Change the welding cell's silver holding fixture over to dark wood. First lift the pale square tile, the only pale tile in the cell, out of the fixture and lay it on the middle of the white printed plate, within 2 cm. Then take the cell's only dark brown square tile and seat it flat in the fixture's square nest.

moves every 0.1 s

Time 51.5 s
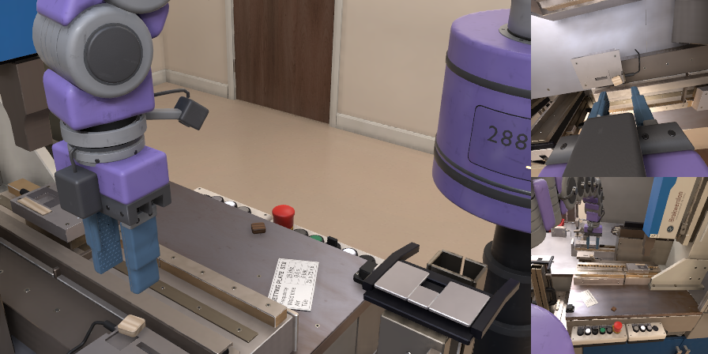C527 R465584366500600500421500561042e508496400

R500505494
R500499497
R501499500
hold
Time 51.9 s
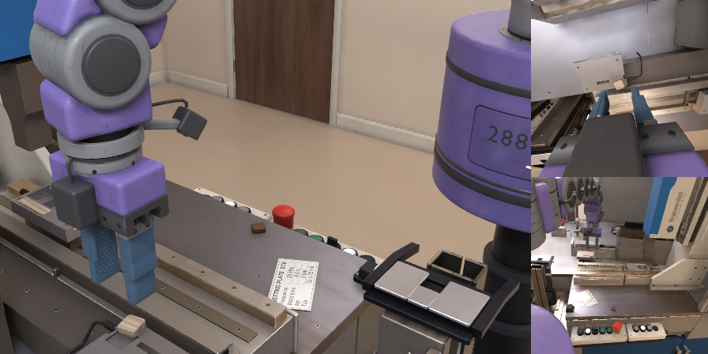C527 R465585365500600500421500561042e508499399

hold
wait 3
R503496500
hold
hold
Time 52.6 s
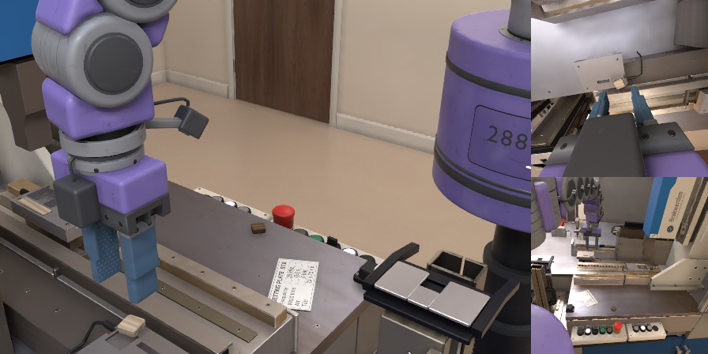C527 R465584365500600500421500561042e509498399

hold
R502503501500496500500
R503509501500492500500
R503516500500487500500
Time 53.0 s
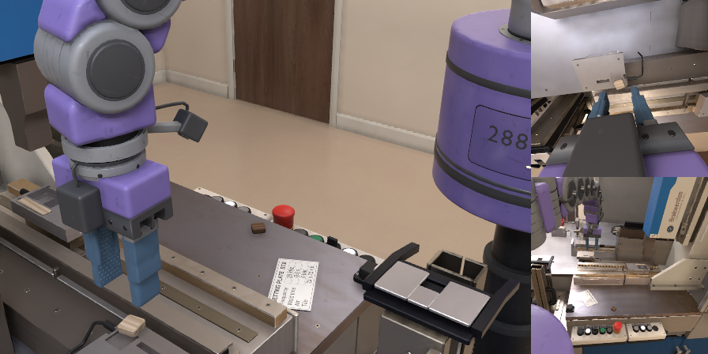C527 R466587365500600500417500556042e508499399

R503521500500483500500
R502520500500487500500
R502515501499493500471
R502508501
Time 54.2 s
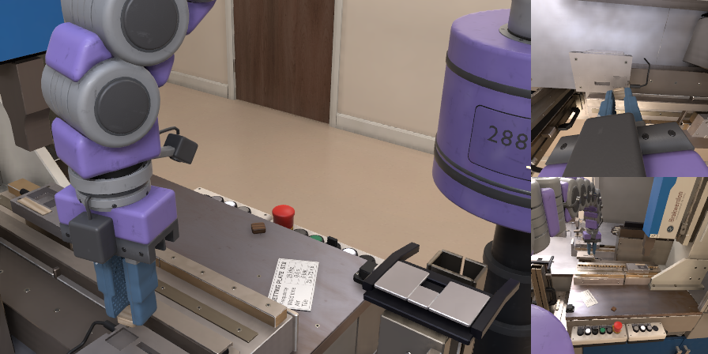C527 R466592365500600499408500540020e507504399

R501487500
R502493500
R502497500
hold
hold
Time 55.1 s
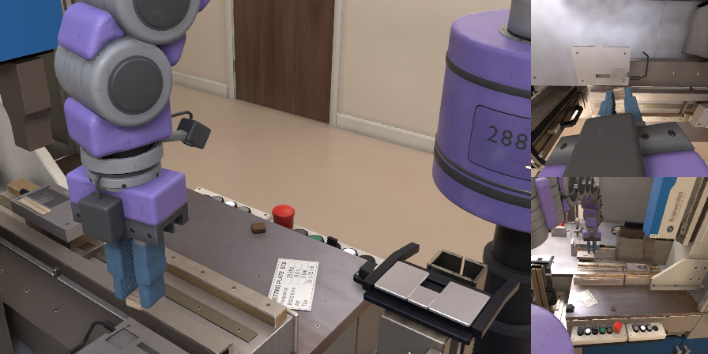C527 R469589369499600499411500546020e510496401

R528493531501513499500e512474515
R530494535501515500500
R532496538501517499500
R534499537501518499500
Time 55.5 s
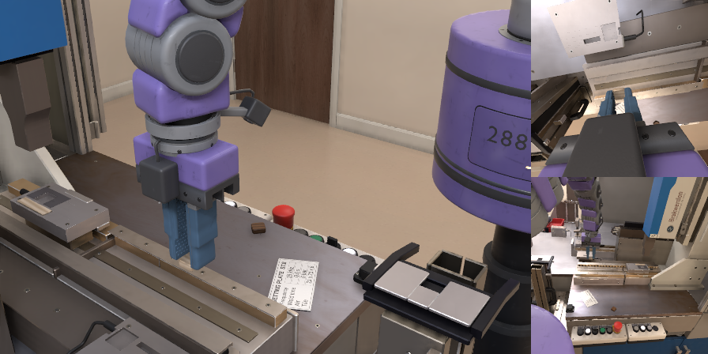C527 R481588383499600499423500564020e517483407

R533503537501519499500
R531506536501519499500
R530512535501519499500
R530517534501519500500
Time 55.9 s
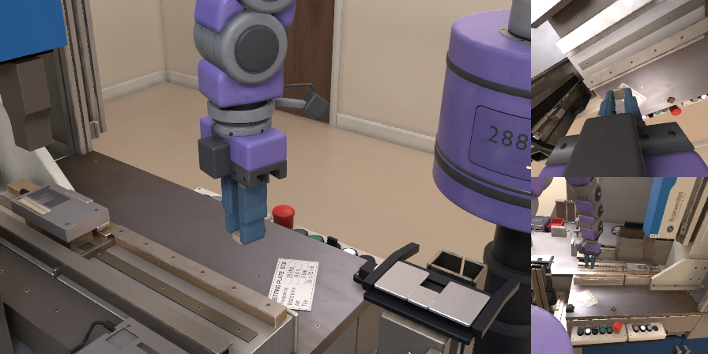C527 R494592398500600499444501583020e522478413

R529523532501518500500
R526527528501516500500
R521529523501513500500
R518527519501511500500
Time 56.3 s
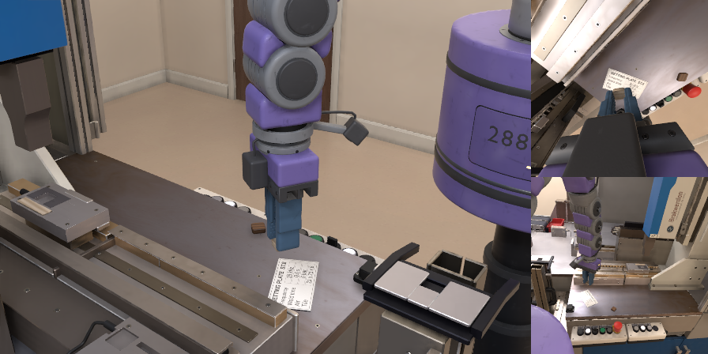C527 R504604411500600500465500594020e522484417

R512522513500508500500
R509516508500505500500
R506510505
R504504503
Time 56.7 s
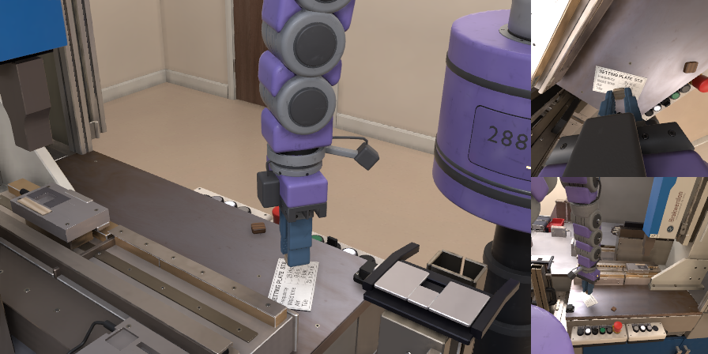C527 R507612414500600500473500596020e520490418

hold
R502499500
R502499500
hold
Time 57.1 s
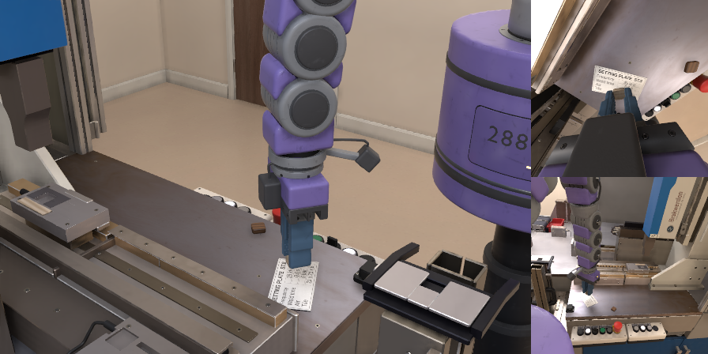C527 R508612415500600500473500596020e520491418

hold
R500502500
R500507499
R500512499
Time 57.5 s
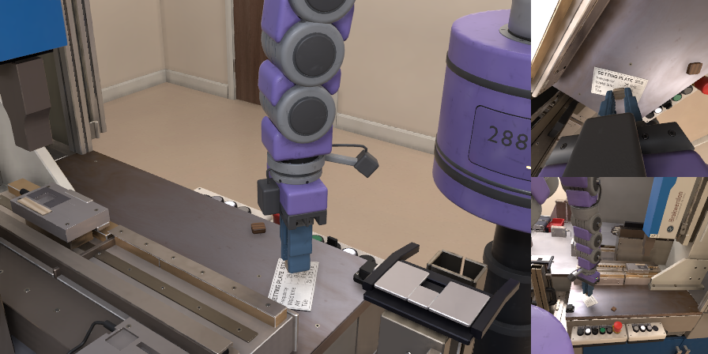C527 R507615414501600500473500596020e519493418

R500515499
R500514499
R500510499
R500505500
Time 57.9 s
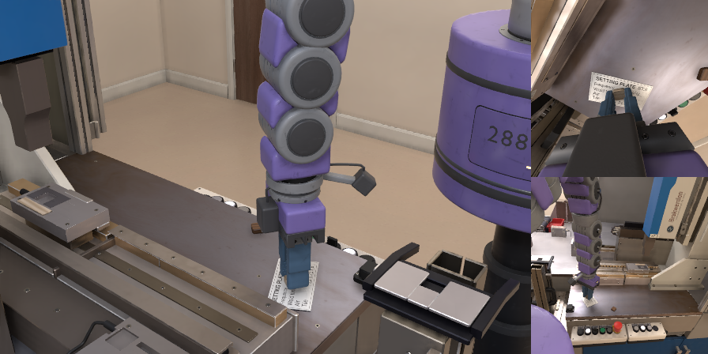C527 R507620414500600500473500596020e518499417

R501503500
hold
hold
R501501500500500501515
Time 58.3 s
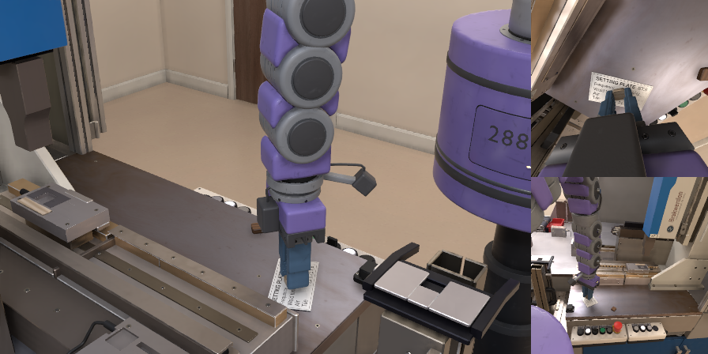C527 R507620414500600500473500596020e518499417

R501500500500500501510
R501499500
R501497501
hold
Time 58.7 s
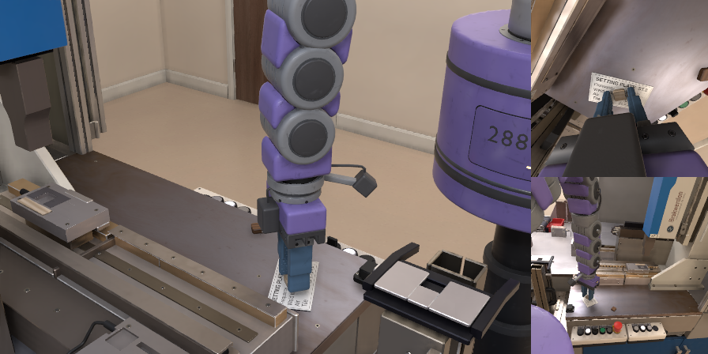C527 R507620414499600500473500596030e518499417

hold
hold
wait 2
R501494502500501500503
R500488505500501500507
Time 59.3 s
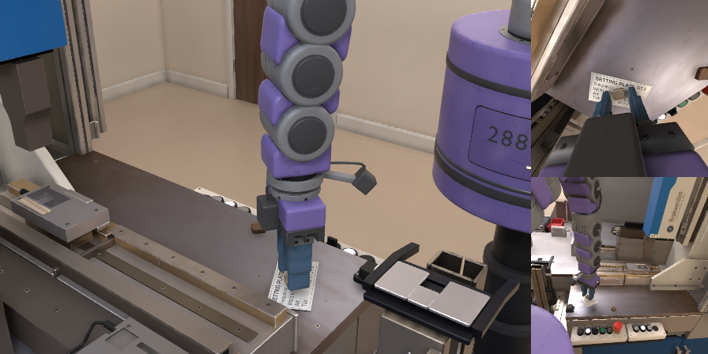C527 R507619414500600500474500597037e518498417

R495482517500502500500
R491480529500502500503
R487484541500503500500
R485491547500503500500
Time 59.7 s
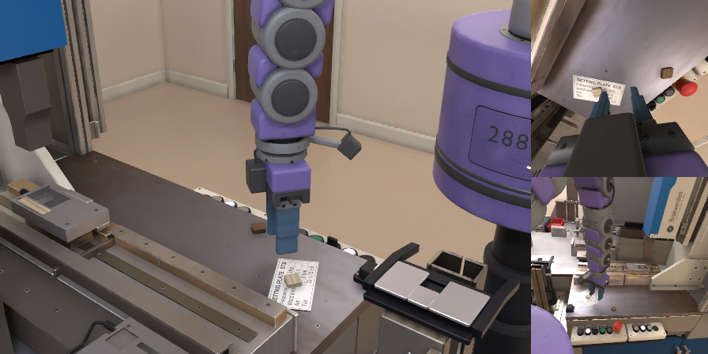C527 R502612428499600500477500597040e515491429

R484497547500503500500
R485501543500503500500
R488504534
R492505525501501500505
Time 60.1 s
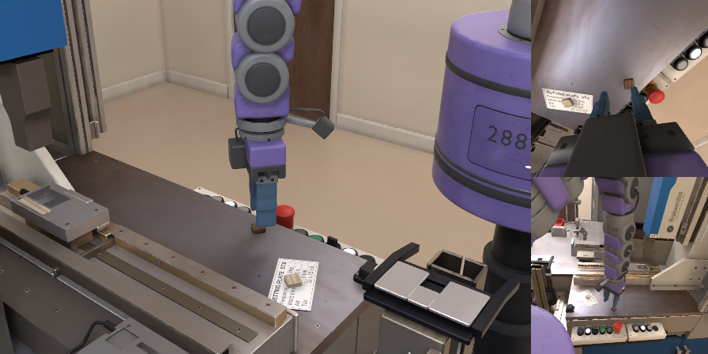C527 R496613445500600499480501598040e509492446

R497503515
R500501508
R501499503500500500497
hold
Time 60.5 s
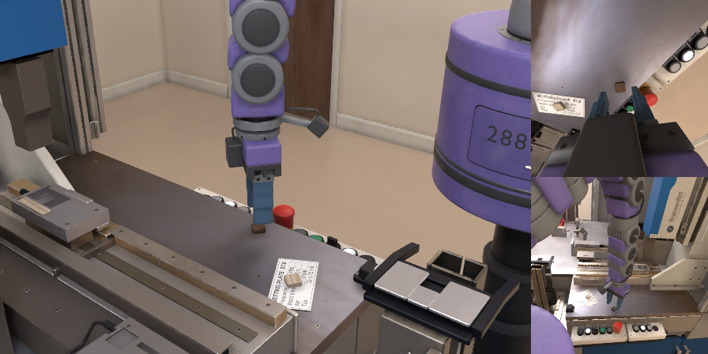C527 R495614448500600500481500598042e507493449

hold
hold
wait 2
R501503501500501501500
R500508501
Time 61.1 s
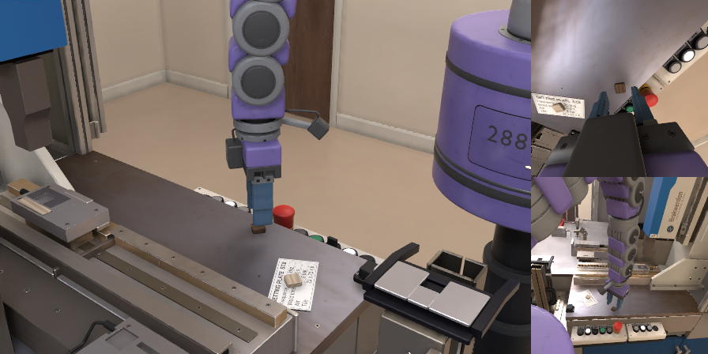C527 R495616448500600500481500598042e507494449

R500511501500501500500
R500511501500501500471
R501508501
R501505500
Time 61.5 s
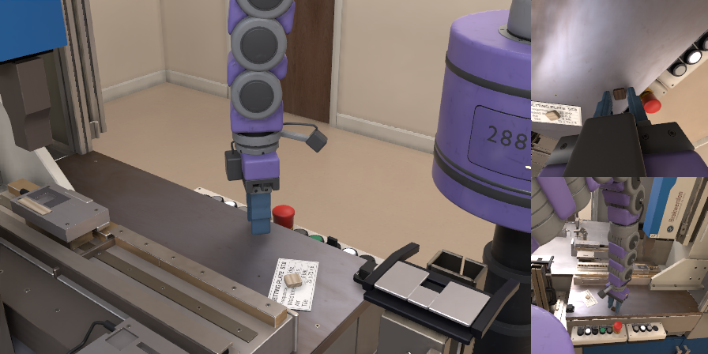C527 R494620449500600500482500598026e505498450

hold
hold
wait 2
R502494500500500500490
R502489500
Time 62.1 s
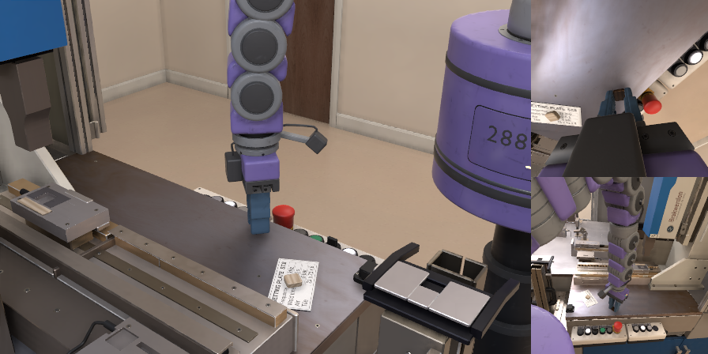C527 R494620448500600500482500598020e505498449

R502484500
R501482501
R501485501
R501491500
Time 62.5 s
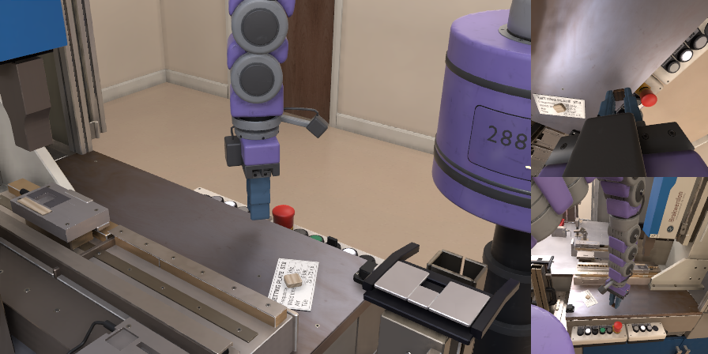C527 R494614449500600500482500598020e507492450

hold
hold
hold
hold
R500495496500499500500
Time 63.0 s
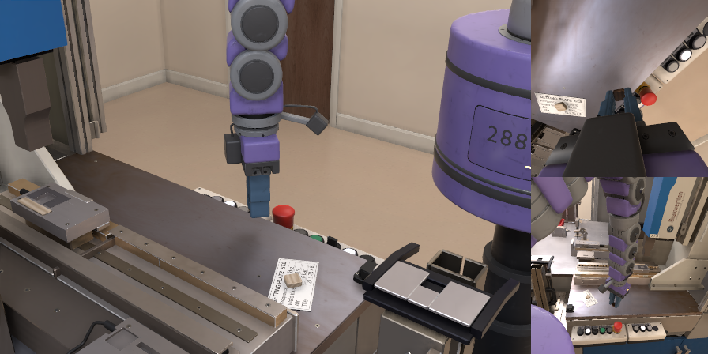C527 R494613448500600500482500598020e507492450

R498491490500497500500
R494484479500494500500
R491478469500492500500
R487475461500491500500
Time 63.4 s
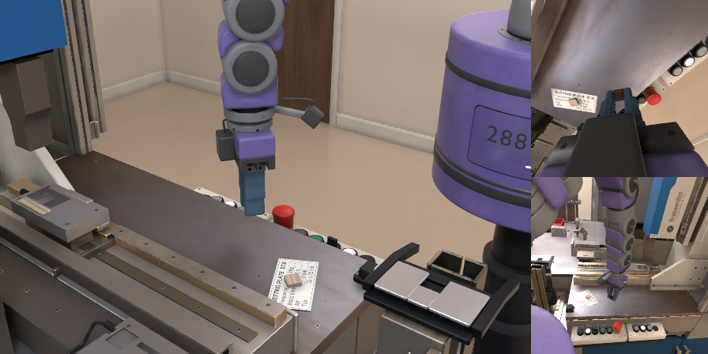C527 R492607440500600500475500597020e509487442

R485474456500490500500
R484474454499488500500
R484475454499487500500
R484477454499487501500
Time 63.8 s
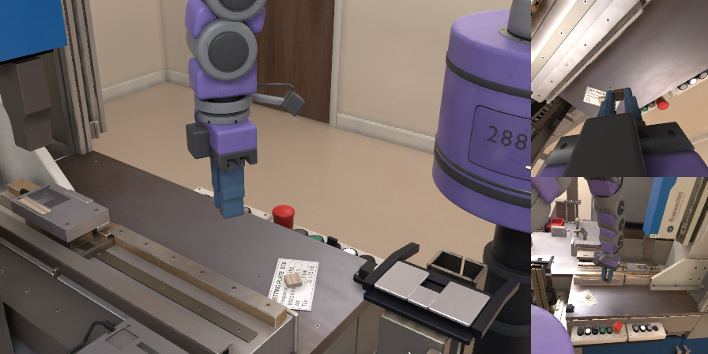C527 R485597421501600501459500591020e512481429

R483479452499486501500
R484482452499486500500
R483484451499486500500
R483488450499487500500
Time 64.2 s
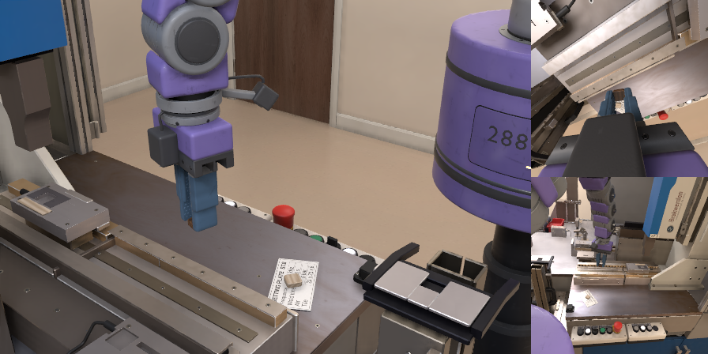C527 R477589399500600501441500581020e512481417

R483490450499487501500
R483495450499488501500e492526479
R483498450499489500500e490532478
R485504455498491500500e490534476
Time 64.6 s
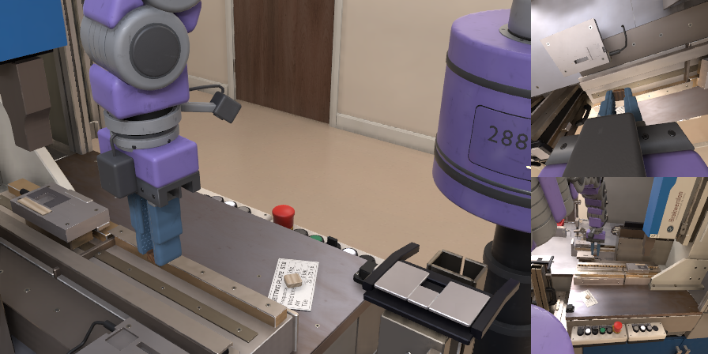C527 R470586377501600501427500568020e509491406

R486507462499493501500e494535474
R488510470499494502500e495538477
R491514478499496502500e497541485
R494513486500498501500e497538489
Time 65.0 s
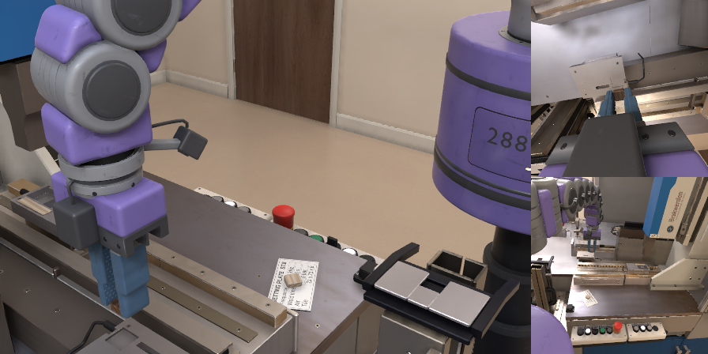C527 R464591364500600500421500562020e507506398

R497509494
R501505499
hold
hold
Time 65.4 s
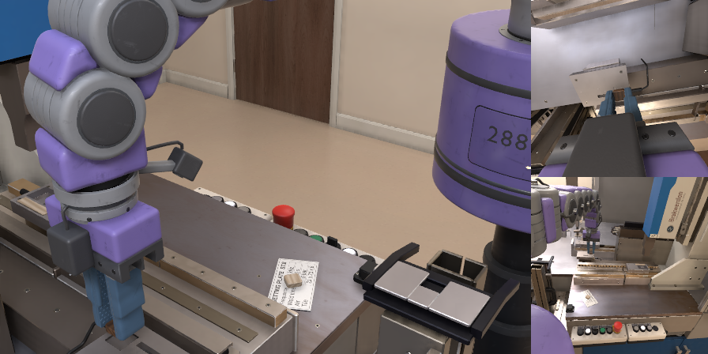C527 R464594362500600500421500561020e507510396

hold
R501499501
hold
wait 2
R501499501
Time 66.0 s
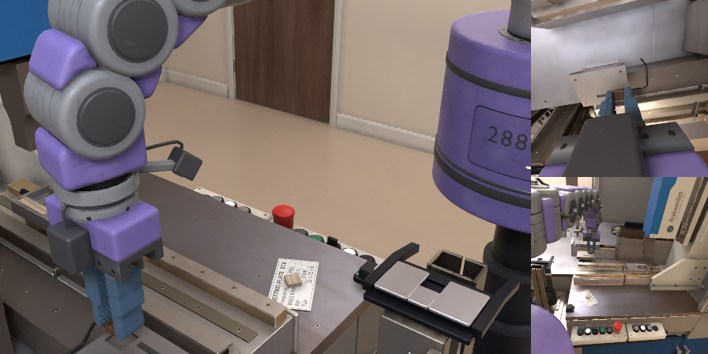C527 R464594362500600500421500562020e507511396

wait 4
R502498500
hold
hold
hold
R502501500
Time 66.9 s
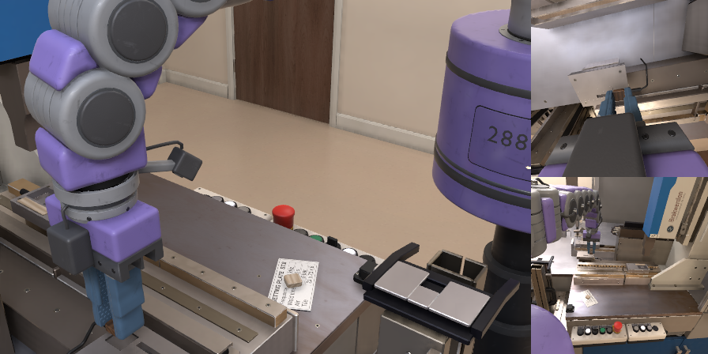C527 R464594362500600500421500562020e507511396

R502503500
R502504500
R502502500
hold
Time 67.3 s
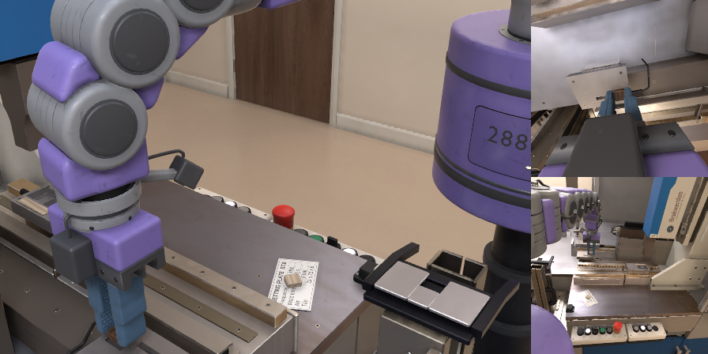C527 R464596362500600500421500562020e507512396

R501498500
hold
hold
hold
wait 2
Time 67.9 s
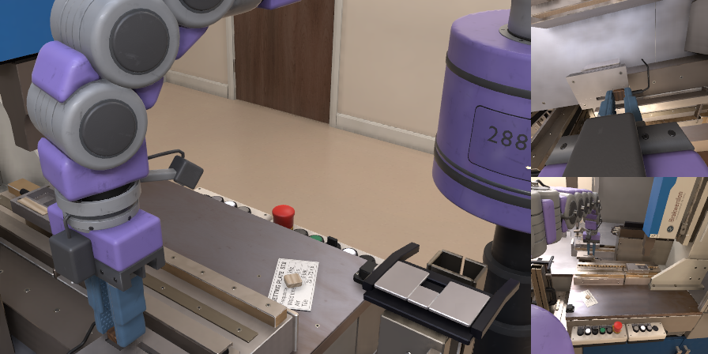C527 R464596362500600500421500562020e507512396

R502497500
hold
hold
R501499500
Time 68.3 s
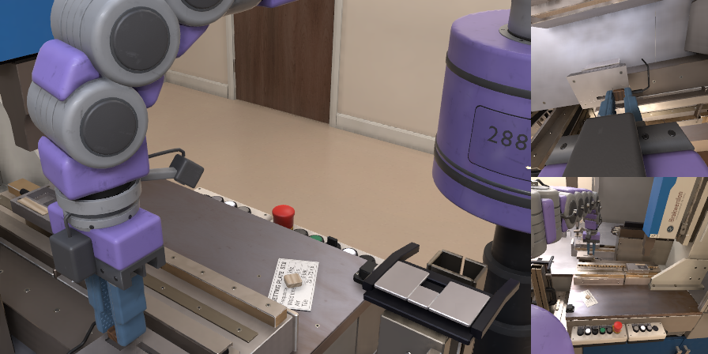C527 R464596362500600500421500562020e507512396

hold
hold
R502500501
R502502501
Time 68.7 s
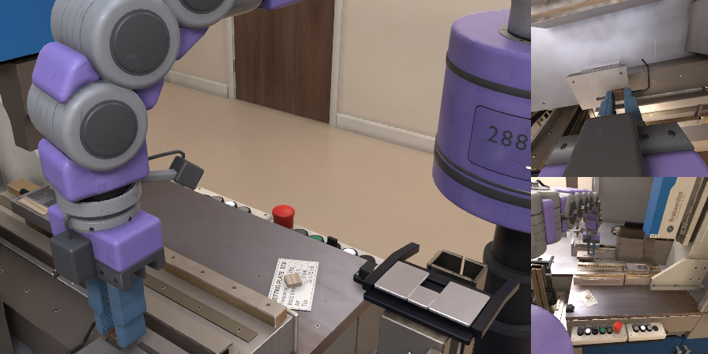C527 R464596362500600500421500562020e507512396

R501502500
R501501500
hold
hold
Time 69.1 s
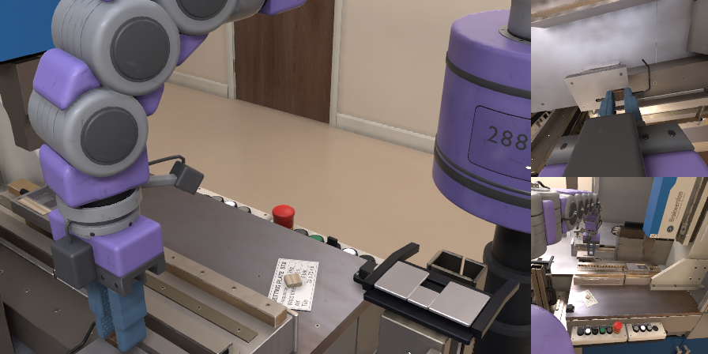C527 R464597362500600500421500562020e507513396

hold
hold
R501498500499500500514
R501498500499500500510
hold
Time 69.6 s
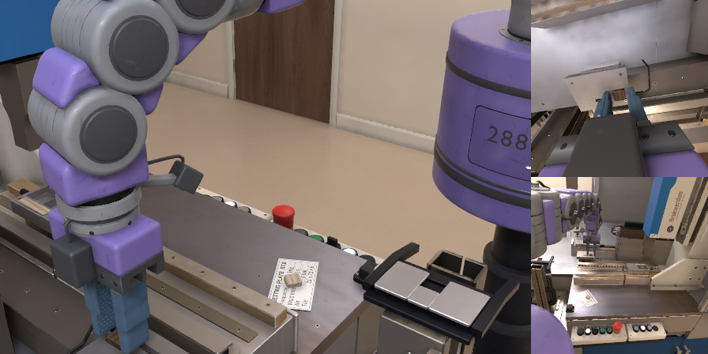C527 R464597362500600500421500562030e507513397

hold
R502496500500500500512
R502491500
R502480501500500501522
R502468501
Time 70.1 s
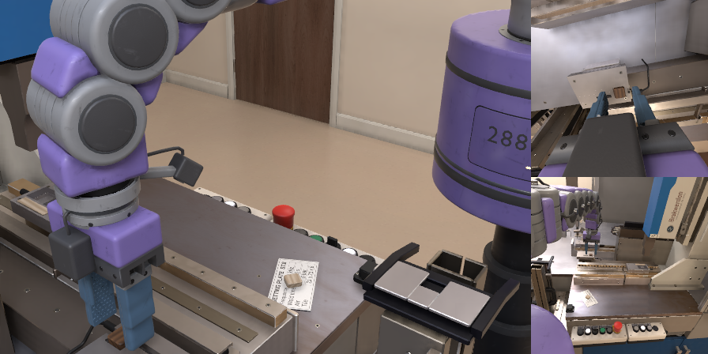C527 R464594362500600499421500562050e507509397

R504460503500500500516
R506458506
R507461509
R509470511
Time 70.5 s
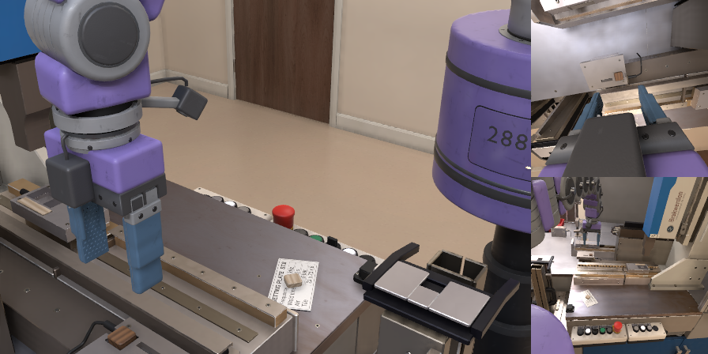C527 R465577364499600499421500562066e510493399

R508481509501500499500
R506490505
R504496502
hold
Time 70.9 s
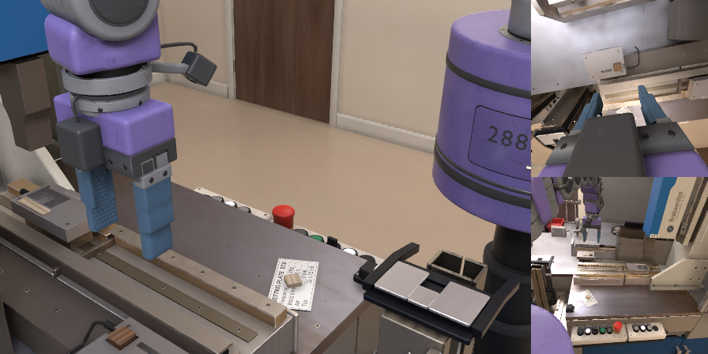C527 R468572367500600500421500562066e511487400

hold
hold
hold
hold
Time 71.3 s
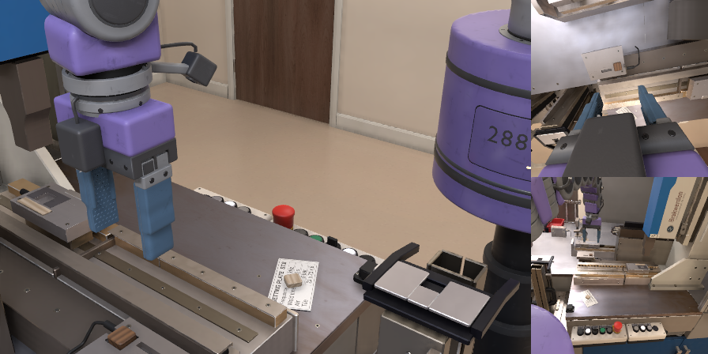C527 R468572367500600500421500562066e511487400

hold
hold
hold
hold
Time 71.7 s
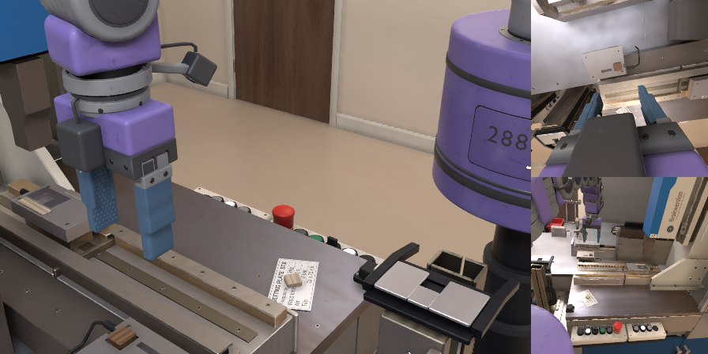C527 R468572367500600500421500562066e511487400

done
